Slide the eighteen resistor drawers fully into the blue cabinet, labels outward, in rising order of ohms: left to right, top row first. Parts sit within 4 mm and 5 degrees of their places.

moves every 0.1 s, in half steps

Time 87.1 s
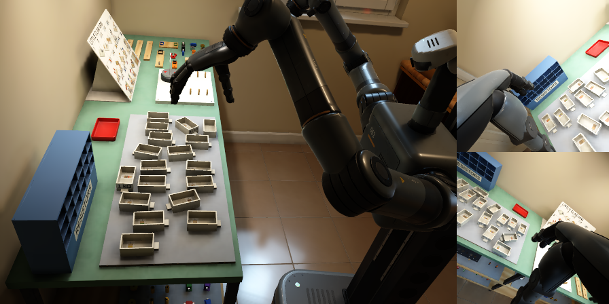C538 R549615551499600500400499504096t517487622i529606624m506607625r482607621e638628563 L496600426501600500600499496096t517513622i529394623m506393625r482393621e562596356

hold
R500496500 L500496500
R500486500e500486500 L500486500e500486500
R500472500e500474500 L500474500e500472498
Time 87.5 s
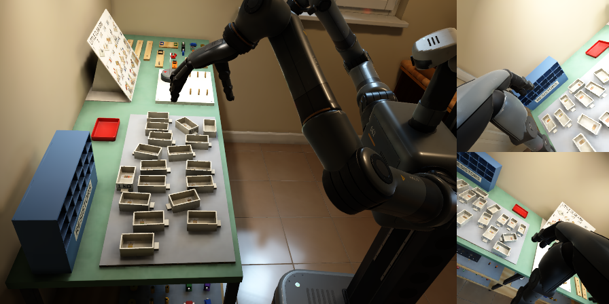C538 R549612551499600500400499504096t517487622i529606624m506607625r482607621e638627563 L496597426501600500600499496096t517513622i529394623m506393625r482393621e562595357

R502462498e500462500 L502462498e500460498
R502452498e500454500 L502452498e500456502
R500446500e498448500 L500446500e500454506
R500452500e498454500 L500452500e500456504
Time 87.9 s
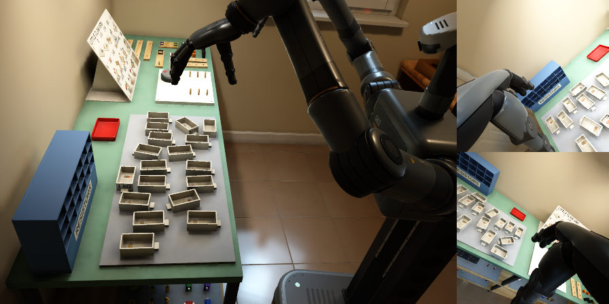C538 R549603551499600500400499504096t517487622i529606624m506607625r482607621e637617563 L496588426501600500600499496096t517513622i529394623m506393625r482393621e562586357

R500460500e500460500 L500460500e500460500
R500460500e500460500 L500460500e500460500
R500462500e500462500 L500462500e500462500
R500460500e500462500 L500462500e500462500
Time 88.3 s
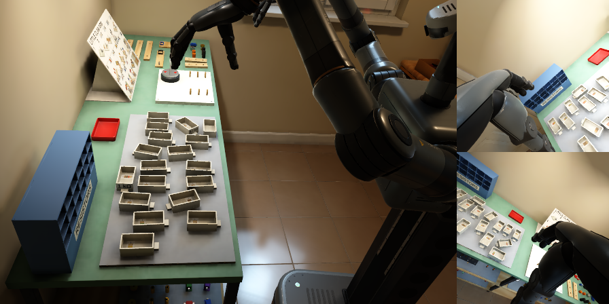C538 R549593551499600500400499504096t517487622i529606624m506607625r482607621e637608563 L496578426501600500600499496096t517513622i529394623m506393625r482393621e562577357

R500460500e500462500 L500460500e500460500
R500460500e500462500 L500460500e500460498
R502460500e500460500 L502460500e500458498
R502458500e502458500 L500458498e500458498
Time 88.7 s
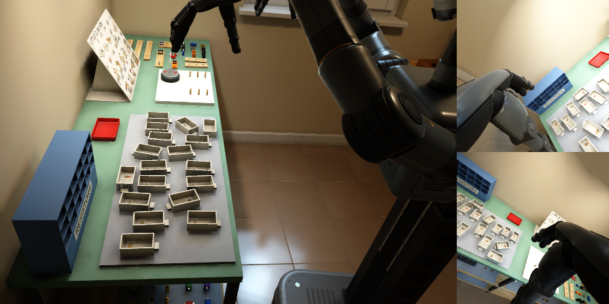C538 R549584551499600500400499504096t517487622i529606624m506607625r482607621e637600563 L496569426501600500600499496096t517513622i529394623m506393625r482393621e562568357

R500458498e500458500 L500456498e500458500
R500460498e500458500 L500458500e500458500
R500468500e504464500 L500468500e500462496
R500480500e504476500 L500482500e500474494
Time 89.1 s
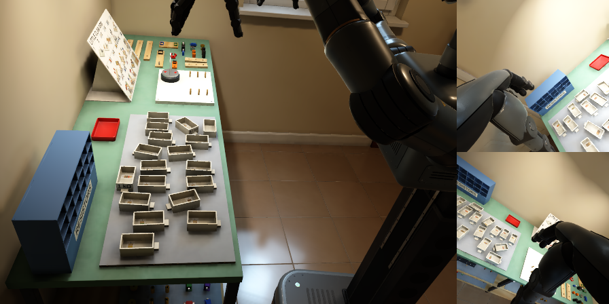C538 R549577551499600500400499504096t517487622i529606624m506607625r482607621e638591563 L496562426501600500600499496096t517513622i529394623m506393625r482393621e562559357

hold
hold
hold
hold
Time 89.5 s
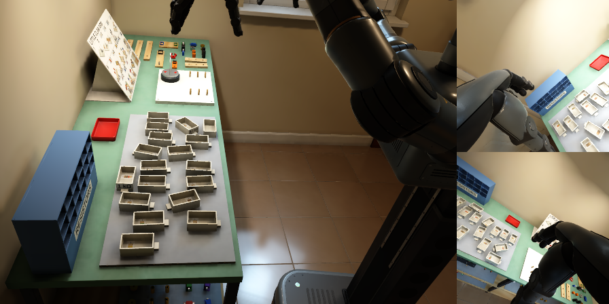C538 R549576551499600500400499504096t517487622i529606624m506607625r482607621e638590563 L496561426501600500600499496096t517513622i529394623m506393625r482393621e562558356

hold
B500500501
B500500508
B501500519
L500500496 B501500533
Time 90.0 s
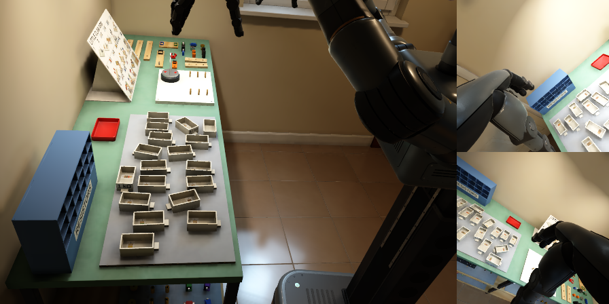C538 R547576550499600500400499503096t517487622i529606624m506607625r482607621e635590563 L496561424500600500600500497096t517513622i529394623m506393625r482393621e564558354

B502500544
R496498494 B502500554
L500498494 B502500562
B503500568
